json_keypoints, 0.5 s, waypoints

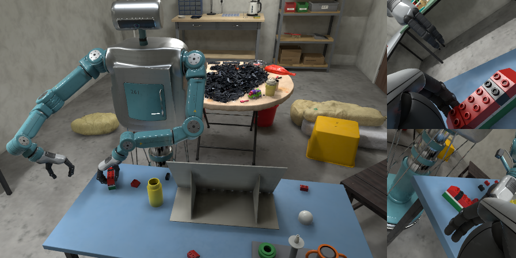R 458 -302 83, 0 0 -100, -46 89 1, 47, tips 15 16 124, 24 78 125, 7 78 125. L 414 -97 45, 0 -1 -100, -44 90 -1, 26, tips 14 -27 124, 24 -68 125, 7 -68 125. Base. Camera 1246 475 859, -84 -18 -52, -19 98 -3
{"right": {"points": [458.3, -302.9, 202.8, 473.4, -332.2, 82.6, 442.2, -272.5, 82.9], "thumb": [15.2, 15.5, 124.1], "index": [23.9, 77.9, 125.1], "middle": [6.9, 77.9, 125.4]}, "left": {"points": [414.0, -96.3, 165.4, 404.2, -76.4, 45.2, 424.7, -117.8, 45.6], "thumb": [14.2, -26.6, 124.2], "index": [23.6, -67.5, 125.3], "middle": [6.6, -68.0, 125.0]}, "base": [0.0, 0.0, 0.000]}

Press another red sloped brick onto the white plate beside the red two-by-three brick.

{"right": {"points": [458.4, -302.9, 202.8, 473.5, -332.2, 82.7, 442.4, -272.6, 83.0], "thumb": [15.1, 15.6, 124.1], "middle": [6.9, 77.8, 125.4]}, "left": {"points": [414.7, -97.0, 166.9, 408.2, -83.6, 46.8, 421.9, -111.7, 47.0], "thumb": [17.2, -46.6, 118.2], "index": [22.6, -58.5, 122.3], "middle": [5.6, -58.0, 121.0]}}
